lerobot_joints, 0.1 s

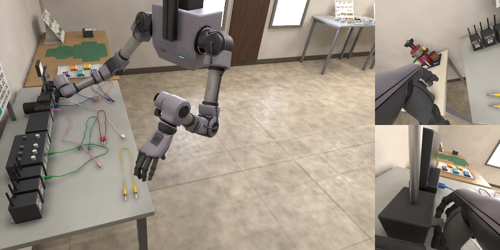R joints 11 35 56 -7 -74 132, 383 -709 33, 29 -22 -93, -66 -75 -2, 4, tips 14 33 108, 22 59 109, 5 46 62, -12 44 55, -28 41 51. L joints 19 13 118 13 -99 6, 522 322 262, 0 0 -100, -100 0 0, 96, tips 15 12 123, 26 -106 124, 5 -106 125, -16 -106 122, -40 -102 103. Torso joints 587. Base. Camera 962 817 897, -64 -51 -57, -65 75 6
{"right_j1.pos": 10.7, "right_j2.pos": 34.6, "right_j3.pos": 56.1, "right_j4.pos": -6.8, "right_j5.pos": -73.9, "right_j6.pos": 131.9, "right_grip.pos": 5, "right_thumb_x.pos": 13.6, "right_thumb_y.pos": 32.8, "right_thumb_z.pos": 108.0, "right_index_x.pos": 21.9, "right_index_y.pos": 58.7, "right_index_z.pos": 109.3, "right_middle_x.pos": 5.0, "right_middle_y.pos": 45.6, "right_middle_z.pos": 62.4, "right_ring_x.pos": -11.9, "right_ring_y.pos": 43.7, "right_ring_z.pos": 55.4, "right_little_x.pos": -27.9, "right_little_y.pos": 40.7, "right_little_z.pos": 50.7, "left_j1.pos": 18.9, "left_j2.pos": 13.1, "left_j3.pos": 117.8, "left_j4.pos": 12.6, "left_j5.pos": -99.0, "left_j6.pos": 6.2, "left_grip.pos": 100, "left_thumb_x.pos": 15.1, "left_thumb_y.pos": 12.0, "left_thumb_z.pos": 123.1, "left_index_x.pos": 25.9, "left_index_y.pos": -105.5, "left_index_z.pos": 124.4, "left_middle_x.pos": 5.0, "left_middle_y.pos": -106.3, "left_middle_z.pos": 125.3, "left_ring_x.pos": -16.1, "left_ring_y.pos": -106.3, "left_ring_z.pos": 121.7, "left_little_x.pos": -39.7, "left_little_y.pos": -102.1, "left_little_z.pos": 103.1, "t1.pos": 587.1, "forward.pos": 0.0, "left.pos": 0.0, "turn_left.pos": 0.0}

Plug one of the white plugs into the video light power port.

{"right_j1.pos": 10.6, "right_j2.pos": 34.6, "right_j3.pos": 56.3, "right_j4.pos": -6.9, "right_j5.pos": -73.9, "right_j6.pos": 131.9, "right_grip.pos": 0, "right_thumb_x.pos": 15.6, "right_thumb_y.pos": 39.3, "right_thumb_z.pos": 105.0, "right_index_x.pos": 21.4, "right_index_y.pos": 52.3, "right_index_z.pos": 105.8, "right_middle_x.pos": 5.0, "right_middle_y.pos": 45.6, "right_middle_z.pos": 62.5, "right_ring_x.pos": -11.9, "right_ring_y.pos": 43.7, "right_ring_z.pos": 55.5, "right_little_x.pos": -27.9, "right_little_y.pos": 40.6, "right_little_z.pos": 50.7, "left_j1.pos": 18.9, "left_j2.pos": 13.0, "left_j3.pos": 117.8, "left_j4.pos": 12.5, "left_j5.pos": -99.0, "left_j6.pos": 6.1, "left_grip.pos": 100, "left_thumb_x.pos": 15.0, "left_thumb_y.pos": 12.0, "left_thumb_z.pos": 123.1, "left_index_x.pos": 25.9, "left_index_y.pos": -105.4, "left_index_z.pos": 124.4, "left_middle_x.pos": 5.0, "left_middle_y.pos": -106.2, "left_middle_z.pos": 125.3, "left_ring_x.pos": -16.1, "left_ring_y.pos": -106.3, "left_ring_z.pos": 121.7, "left_little_x.pos": -39.7, "left_little_y.pos": -102.0, "left_little_z.pos": 103.2, "t1.pos": 587.2, "forward.pos": 0.0, "left.pos": 0.0, "turn_left.pos": 0.0}
